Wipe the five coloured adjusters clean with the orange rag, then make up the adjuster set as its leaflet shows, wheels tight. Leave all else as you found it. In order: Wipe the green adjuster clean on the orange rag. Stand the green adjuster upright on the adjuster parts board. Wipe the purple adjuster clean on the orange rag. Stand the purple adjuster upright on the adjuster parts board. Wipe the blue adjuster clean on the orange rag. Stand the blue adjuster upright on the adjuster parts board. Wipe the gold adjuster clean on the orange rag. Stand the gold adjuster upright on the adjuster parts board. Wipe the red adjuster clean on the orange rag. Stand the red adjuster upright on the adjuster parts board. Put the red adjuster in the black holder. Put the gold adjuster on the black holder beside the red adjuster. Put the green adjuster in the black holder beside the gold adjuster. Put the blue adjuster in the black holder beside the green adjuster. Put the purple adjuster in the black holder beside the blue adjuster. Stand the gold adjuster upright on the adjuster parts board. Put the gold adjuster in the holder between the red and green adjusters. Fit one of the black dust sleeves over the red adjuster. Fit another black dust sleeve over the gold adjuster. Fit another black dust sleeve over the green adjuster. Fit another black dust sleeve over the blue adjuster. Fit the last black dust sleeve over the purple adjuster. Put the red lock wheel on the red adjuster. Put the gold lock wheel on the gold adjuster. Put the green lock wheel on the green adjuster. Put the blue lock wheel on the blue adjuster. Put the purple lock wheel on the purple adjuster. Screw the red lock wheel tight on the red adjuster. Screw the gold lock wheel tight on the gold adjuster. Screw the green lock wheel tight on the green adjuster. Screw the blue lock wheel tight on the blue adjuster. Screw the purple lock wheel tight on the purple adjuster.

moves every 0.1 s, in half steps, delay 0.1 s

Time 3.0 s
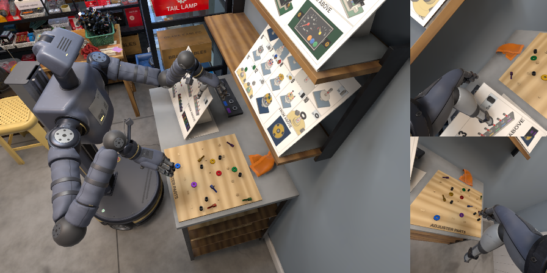C554 R447719368500600500600500497096t515488623i521606624m504606625r487607622l472604602e388706304 L500714457500600500400500503096t515512623i521394624m504394625r487393622l472396602e443725500

hold
L500494500
L500484500e504486506
L496466498500502498500e510464514
L488450496500504496500e512448526
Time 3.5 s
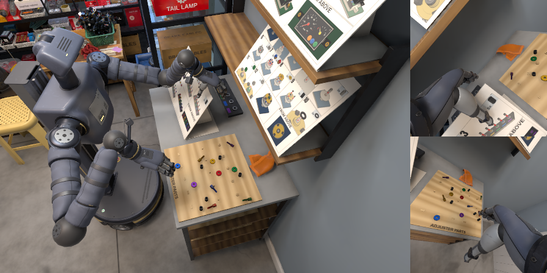C554 R447719368500600500600500497096t515488623i521606624m504606625r487607622l472604602e388706304 L499711457500600500400500503096t515512623i521394624m504394625r487393622l472396602e444722502

L462444486498514484500e506458540
L430452474496528468500e494482564
L404464466492538460500e486494576
L392474462488542456500e478498584
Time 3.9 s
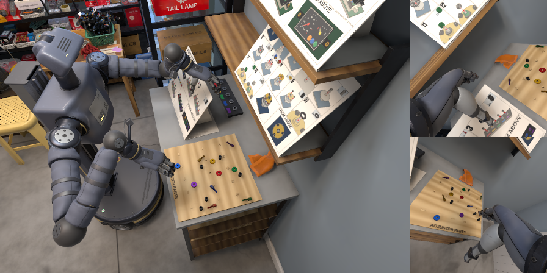C554 R447719367500600500600500497096t515488623i521606624m504606625r487607622l472604602e388706304 L487700452520598496404520520096t515512623i521394624m504394625r487393622l472396602e443716514

L406486466488536464500e478502570
L436494476492526476500
L470498486494514490500
L490500494
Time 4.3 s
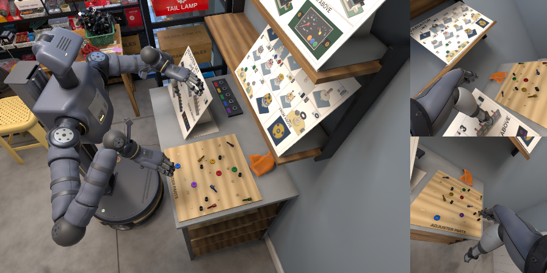C554 R447719368500600500600500497096t515488623i521606624m504606625r487607622l472604602e388706304 L474698446537592485416540536096t515512623i521394624m504394625r487393622l472396602e440717523

L498500498498502500500
hold
hold
R500496500 L500498502
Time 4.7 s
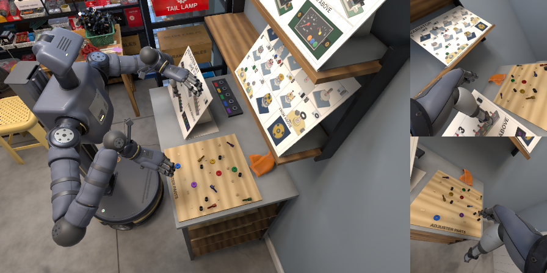C554 R447719368500600500600500497096t515488623i521606624m504606625r487607622l472604602e388706304 L473698446537591484416541536096t515512623i521394624m504394625r487393622l472396602e440717523

R500488500e502490500 L500488500e500488500
R500476500e500476500 L500476500e500474500
R498464500e498464500 L500464500e500462500
R498454500e502458500 L500456502e500456500
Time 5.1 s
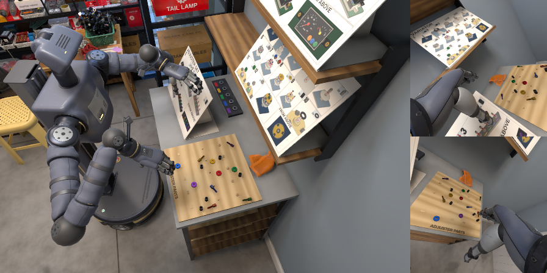C554 R447714368500600500600500497096t515488623i521606624m504606625r487607622l472604602e388701304 L474693446537591484416541536096t515512623i521394624m504394625r487393622l472396602e440712523

R500446500e508456502 L500446502e504450496
R500458500e504462502 L500456500e502458496
R500460500e502462500 L500460500e500460498
R500462502e500460500 L500462500e500460500
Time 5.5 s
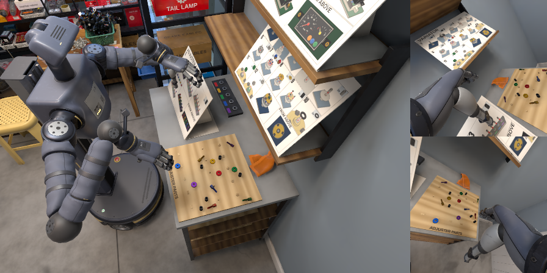C554 R447704367500600500600500497096t515488623i521606624m504606625r487607622l472604602e389693304 L474683446537591484416540536096t515512623i521394624m504394625r487393622l472396602e440703523

R500462502e500464500 L498462500e500462500
R500462500e500462500 L498462500e500460498
R500462500e500462500 L500460500e500460498
R500462500e498462500 L500462500e500462500
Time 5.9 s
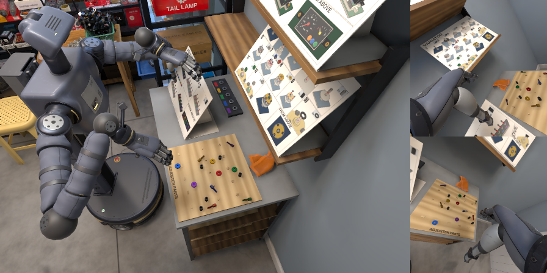C554 R447696368500600500600500497096t515488623i521606624m504606625r487607622l472604602e389684304 L474675446537591484416541536096t515512623i521394624m504394625r487393622l472396602e440695523

R500460500e500460500 L500460500e500460500
R500460500e500462500 L500462500e500462500
R500460500e500462500 L500460500e500460500
R500460500e498460500 L500460500e500460500
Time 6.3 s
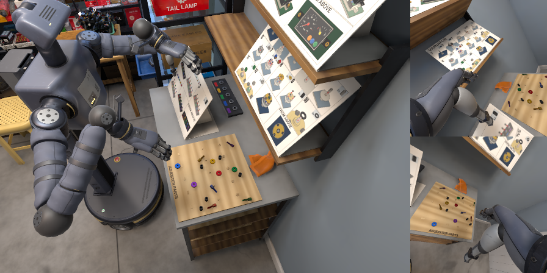C554 R447688368500600500600500497096t515488623i521606624m504606625r487607622l472604602e389676304 L474667446537591484416541536096t515512623i521394624m504394625r487393622l472396602e440686523

R498462500e498458500 L500462500e500460500
R498464500e500462500 L500464500e500464500
R500466500e500466500 L500466502e500466500
R500468500e500468500 L500468502e498468500
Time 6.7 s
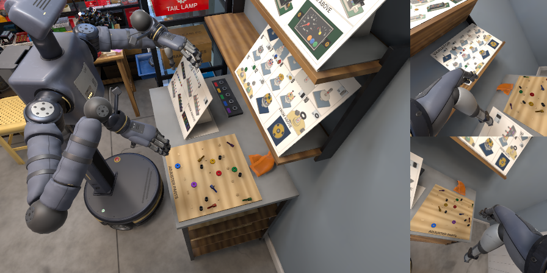C554 R447680368500600500600500497096t515488623i521606624m504606625r487607622l472604602e389668304 L474659446537591484416541536096t515512623i521394624m504394625r487393622l472396602e440678523

R500466500e498464500 L500466500e498466500
R500468502e494458498 L498468500e498464502
R500476500e494466498 L498476500e498472502
R498486500e496484500 L500488500e498486502
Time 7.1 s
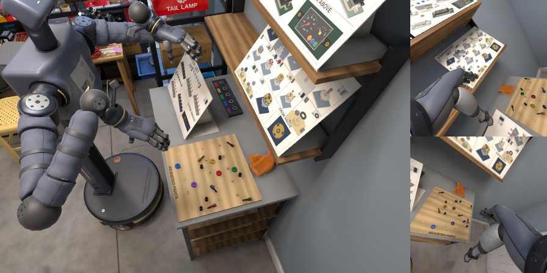C554 R447673368500600500600500497096t515488623i521606624m504606625r487607622l472604602e388660304 L473652446537591484416541536096t515512623i521394624m504394625r487393622l472396602e440672523

hold
hold
hold
hold
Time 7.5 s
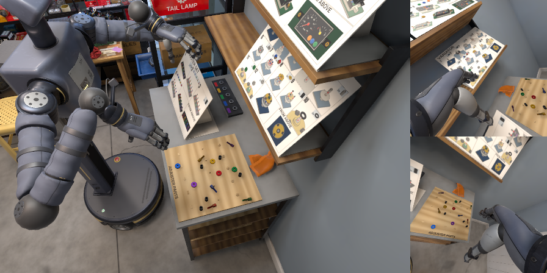C554 R447673368500600500600500497096t515488623i521606624m504606625r487607622l472604602e388660304 L474652446537591484416541536096t515512623i521394624m504394625r487393622l472396602e440671523

hold
B500500497
R500500500 B500500490
B500500480
B500500470
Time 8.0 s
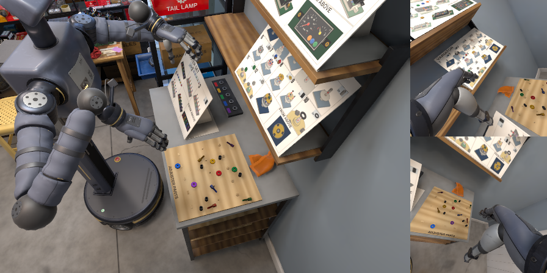C554 R445673365500600500600500495096t515488623i521606624m504606625r487607622l472604602e384660303 L474652443537591482417541539096t515512623i521394624m504394625r487393622l472396602e442671521

R498500496 L498498496 B500500461
B500500452
B500500444
B500500438
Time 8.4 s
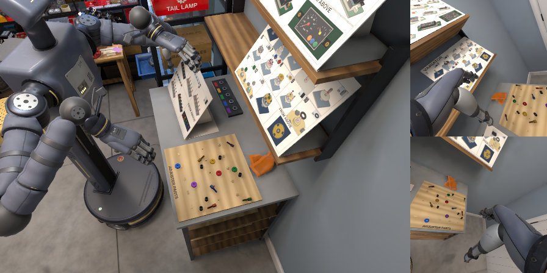C554 R434673352500600500598500481096t515488623i521606624m504606625r487607622l472604602e365660299 L473652425534591478423541549096t515512623i521394624m504394625r487393622l472396602e452671507

B500500432
R498498498 L500500498 B500500427
B500500423
B500500420
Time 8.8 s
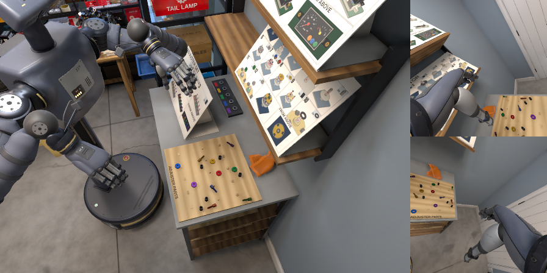C554 R413673335500600500592500461096t515488623i521606624m504606625r487607622l472604602e335660298 L468652398528591471435541565096t515512623i521394624m504394625r487393622l472396602e464671483

B500500418
B500500416
B500500417
L498498501 B500500419
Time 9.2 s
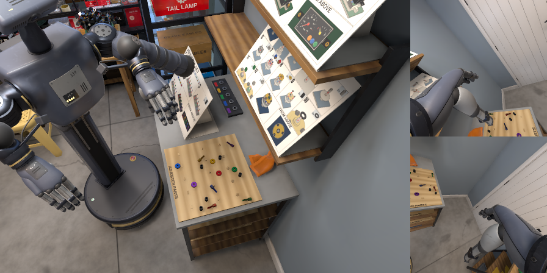C554 R386673322500600500580500439096t515488623i521606624m504606625r487607622l472604602e301660304 L454652369521591465453541578096t515512623i521394624m504394625r487393622l472396602e471671452

B500500422
B500500425
B500500429
R501500501 B500500435
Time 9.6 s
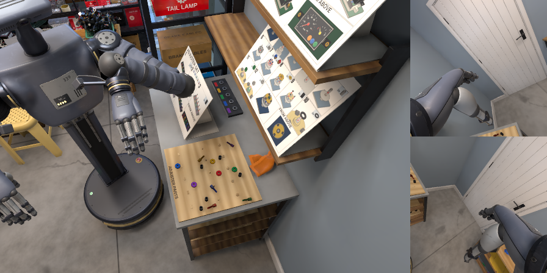C554 R359673316500600500564500423096t515488623i521606624m504606625r487607622l472604602e272660318 L436652347512591461472541587096t515512623i521394624m504394625r487393622l472396602e471671424

B500500443
B500500451
L503500502 B500500459
B500500467
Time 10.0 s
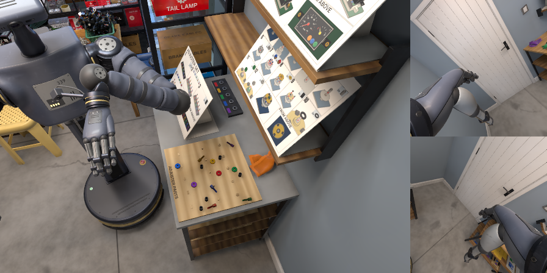C554 R340673315500600500552500414096t515488623i521606624m504606625r487607622l472604602e255660330 L421652335506591460485541590096t515512623i521394624m504394625r487393622l472396602e468671405

B500500476
R503500502 B500500486
R504500500 L503500502 B502500495
B510500500
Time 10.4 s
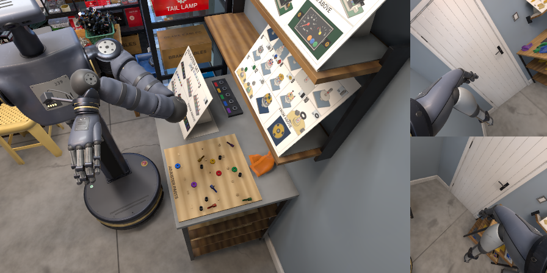C554 R335673315500600500548500412096t515488623i521606624m504606625r487607622l472604602e250660334 L416652331505591460490541591096t515512623i521394624m504394625r487393622l472396602e466671399

B523500501
B537500501
B549500500
B557500500
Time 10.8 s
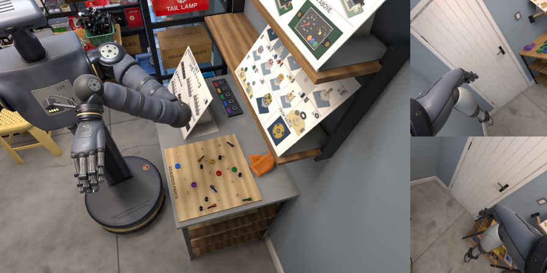C554 R342673303500600500548500412096t515488623i521606624m504606625r487607622l472604602e257660321 L423651320505591459490541591096t515512623i521394624m504394625r487393622l472396602e473671387

B561500500
B560500500
B555500500
B546500500
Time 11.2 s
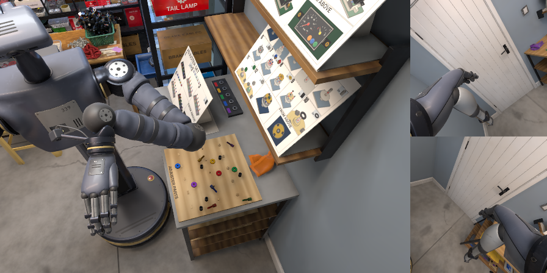C554 R354673280500600500548500412096t515488623i521606624m504606625r487607622l472604602e269660299 L435652296504591460489540591096t515512623i521394624m504394625r487393622l472396602e485671365

B534500500
B520500500
B507500502
B500500506
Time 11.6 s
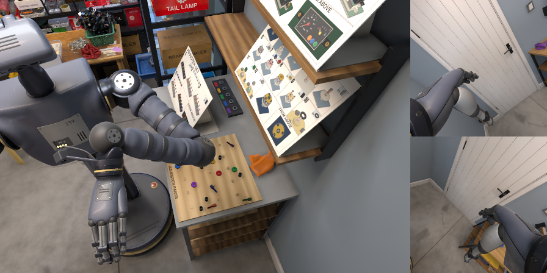C554 R359673271500600501548501412096t515488623i521606624m504606625r487607622l472604602e274660291 L440652287504592460489540591096t515512623i521394624m504394625r487393622l472396602e490671356

B498500511
B499500518
B500500525
R505502496 B500500532
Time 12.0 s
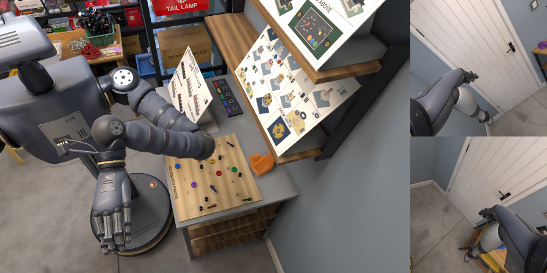C554 R364673272500600500552500415096t515488623i521606624m504606625r487607622l472604602e279660287 L445652292507591460485541590096t515512623i521394624m504394625r487393622l472396602e491671363

L504500501 B500500538
L501498506 B500500544
B500500549
R502498501 L500500503 B500500554
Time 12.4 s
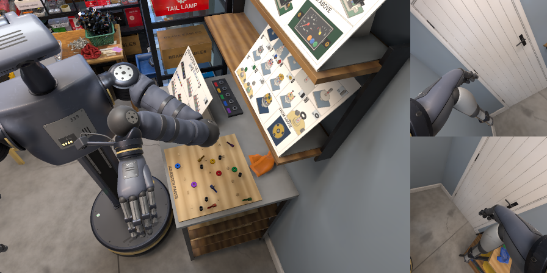C554 R380673273500600500562500422096t515488623i521606624m504606625r487607622l472604602e294660276 L457652303511591461474541587096t515512623i521394624m504394625r487393622l472396602e495671378

B500500559
R503500500 B500500564
L501500501 B500500568
B500500572
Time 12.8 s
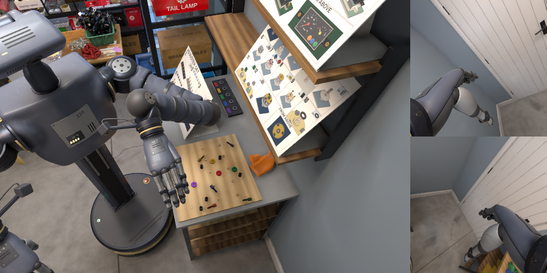C554 R403673277500600500576500435096t515488623i521606624m504606625r487607622l472604602e318660264 L473652320518591464458541581096t515512623i521394624m504394625r487393622l472396602e496671402

B500500576
R501500502 B500500579
L501500502 B500500581
B500500584
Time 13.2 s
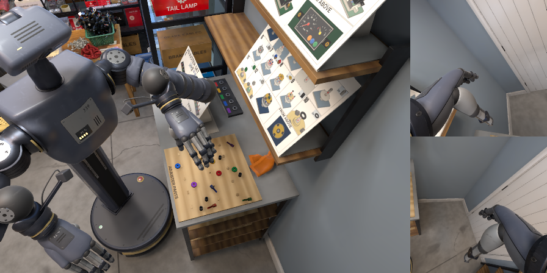C554 R430673288500600500589500454096t515488623i521606624m504606625r487607622l472604602e349660256 L488652347526591469440541569096t515512623i521394624m504394625r487393622l472396602e491671431

B500500586
B500500587
B500500587
B500500587
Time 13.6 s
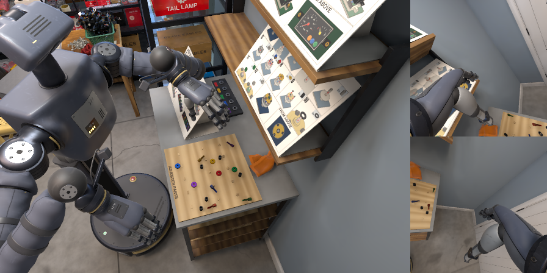C554 R455673307500600500598500478096t515488623i521606624m504606625r487607622l472604602e386660255 L496652379533591477425541552096t515512623i521394624m504394625r487393622l472396602e478671461

B500500587
B500500586
B500500584
B500500582
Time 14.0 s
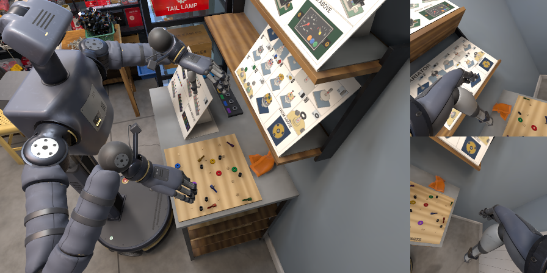C554 R474673331500600500600500503096t515488623i521606624m504606625r487607622l472604602e420660264 L496652411538591486414541531096t515512623i521394624m504394625r487393622l472396602e457671486

B500500580
B500500578
B500500574
B500500570
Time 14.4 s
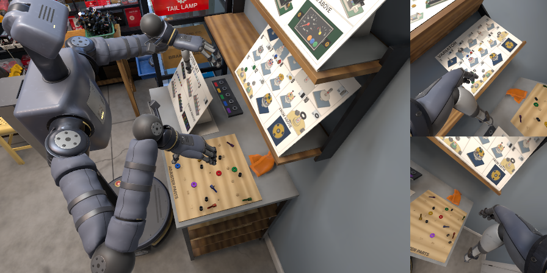C554 R486673357500600500597500526096t515488623i521606624m504606625r487607622l472604602e449660279 L489652440540591495409541511096t515512623i521394624m504394625r487393622l472396602e434671504

B500500566
B500500562
B500500557
R499500497 L501500498 B500500551
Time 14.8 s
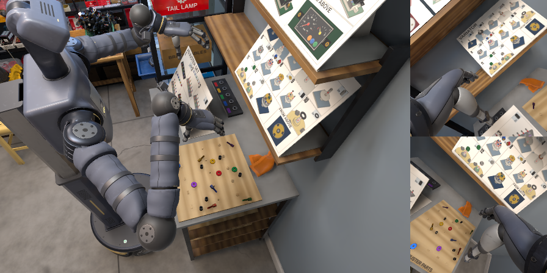C554 R491673380500600500590500543096t515488623i521606624m504606625r487607622l472604602e469660296 L479652461541591502409541494096t515512623i521394624m504394625r487393622l472396602e413671514

B500500545
B500500540
L499498497 B500500534
B500500528
